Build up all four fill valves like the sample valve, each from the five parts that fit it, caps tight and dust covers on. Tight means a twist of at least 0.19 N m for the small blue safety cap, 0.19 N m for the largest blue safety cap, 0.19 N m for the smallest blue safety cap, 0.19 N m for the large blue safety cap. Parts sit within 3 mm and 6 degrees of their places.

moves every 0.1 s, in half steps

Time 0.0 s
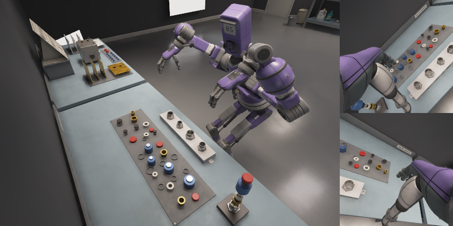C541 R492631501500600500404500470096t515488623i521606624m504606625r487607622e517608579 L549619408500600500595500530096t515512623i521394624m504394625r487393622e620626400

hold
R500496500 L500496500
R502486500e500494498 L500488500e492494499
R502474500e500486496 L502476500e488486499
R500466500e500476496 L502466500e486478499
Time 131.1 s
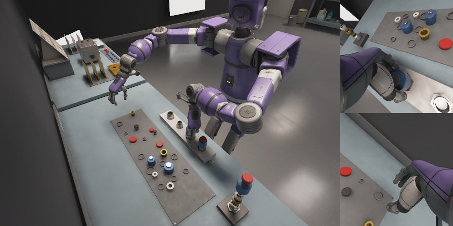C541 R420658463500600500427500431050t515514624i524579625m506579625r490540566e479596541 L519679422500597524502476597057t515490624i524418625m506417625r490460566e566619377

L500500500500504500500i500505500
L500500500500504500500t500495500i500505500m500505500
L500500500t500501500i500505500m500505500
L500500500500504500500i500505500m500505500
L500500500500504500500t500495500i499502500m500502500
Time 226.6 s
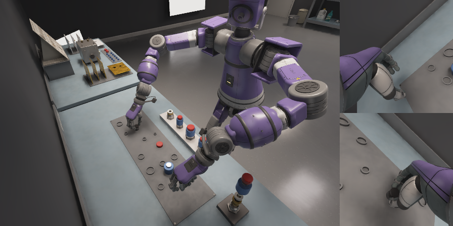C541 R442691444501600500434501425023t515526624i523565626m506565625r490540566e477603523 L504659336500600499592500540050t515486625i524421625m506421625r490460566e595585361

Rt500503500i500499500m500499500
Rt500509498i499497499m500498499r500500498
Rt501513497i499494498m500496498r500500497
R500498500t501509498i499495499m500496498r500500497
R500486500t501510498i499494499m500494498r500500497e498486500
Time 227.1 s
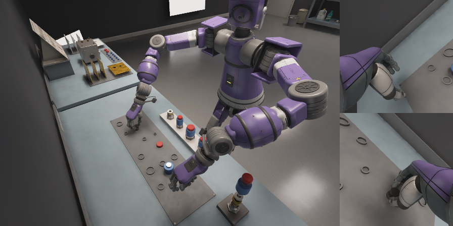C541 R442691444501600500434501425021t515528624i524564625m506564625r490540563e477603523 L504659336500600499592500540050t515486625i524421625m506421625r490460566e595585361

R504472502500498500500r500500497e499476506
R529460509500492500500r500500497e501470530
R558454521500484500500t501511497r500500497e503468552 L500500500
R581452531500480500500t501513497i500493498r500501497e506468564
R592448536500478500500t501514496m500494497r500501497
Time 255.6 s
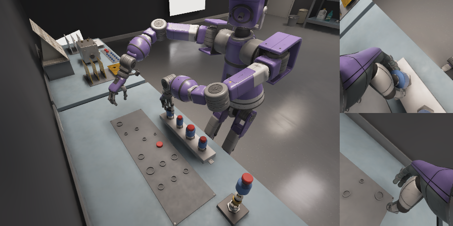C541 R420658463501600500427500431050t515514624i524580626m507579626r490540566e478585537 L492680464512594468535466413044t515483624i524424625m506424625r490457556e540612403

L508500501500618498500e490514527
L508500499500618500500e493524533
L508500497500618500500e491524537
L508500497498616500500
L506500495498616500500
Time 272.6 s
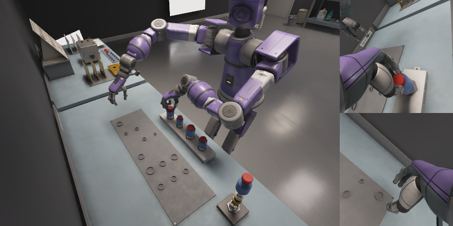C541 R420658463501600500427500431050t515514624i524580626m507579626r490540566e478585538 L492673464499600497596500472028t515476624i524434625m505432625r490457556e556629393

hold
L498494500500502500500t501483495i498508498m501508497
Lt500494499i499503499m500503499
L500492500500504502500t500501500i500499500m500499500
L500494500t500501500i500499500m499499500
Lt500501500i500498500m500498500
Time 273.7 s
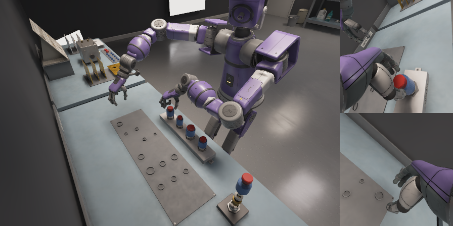C541 R420659463501600500427500431050t515514624i524580626m507579626r490540566e478585537 L492671464498600498596501472053t515488624i524420625m506419625r490458560e555628393

L504456459504488498500r500501505e507472471
L508444429504478498500r500501504
L510438407502472498500
L511438399500472498500
L509442399500472500500
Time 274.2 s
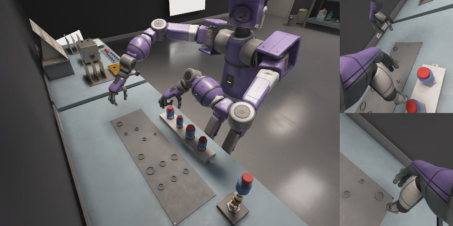C541 R420658463501600500427500431050t515514624i524580626m507579626r490540566e478585537 L494656444500600500600500491070t515496624i524411625m506411625r490460566e562620381

L508452411500476500500
L506468433498482500500
L504486457498488498500e516482482
L502496480
L499498494500498500500
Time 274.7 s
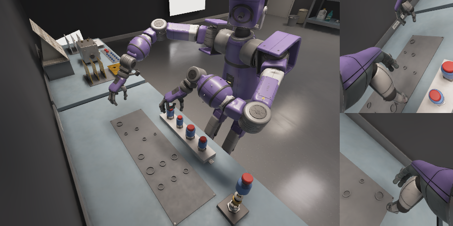C541 R420658463501600500427500431050t515514624i524580626m507579626r490540566e478585537 L495649429500600500600500506070t515496624i524411625m506411625r490460566e569615374

hold
hold
hold
hold
hold
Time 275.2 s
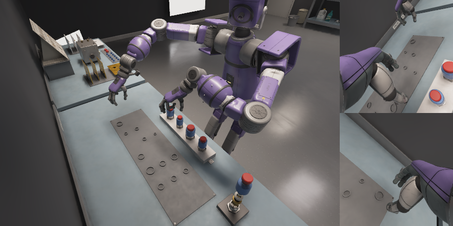C541 R420658463501600500427500431050t515514624i524580626m507579626r490540566e478585537 L495649429500600500600500506070t515496624i524411625m506411625r490460566e569615374

hold
hold
hold
hold
hold
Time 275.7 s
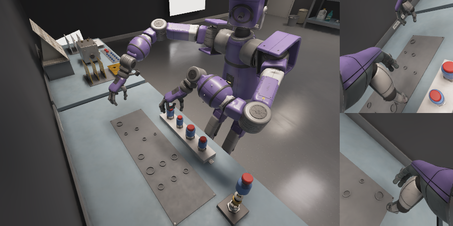C541 R420658463501600500427500431050t515514624i524580626m507579626r490540566e478585537 L495649429500600500600500506070t515496624i524411625m506411625r490460566e569615374

done
